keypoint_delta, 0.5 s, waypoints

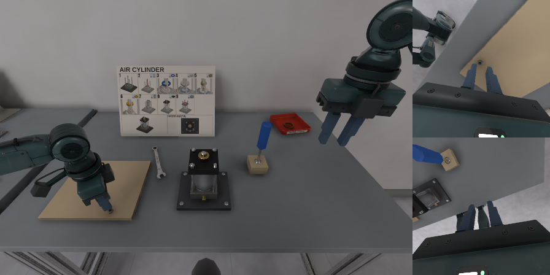R 273 240 304, 0 100 0, 99 0 -17, 28. L -273 438 279, 0 100 0, -51 0 86, 22. Base. Head 0 38. Camera 496, 0 62 79, 100 0 0

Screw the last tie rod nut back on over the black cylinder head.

R500500500 L501534495501499501499499500 B500500500 E501499
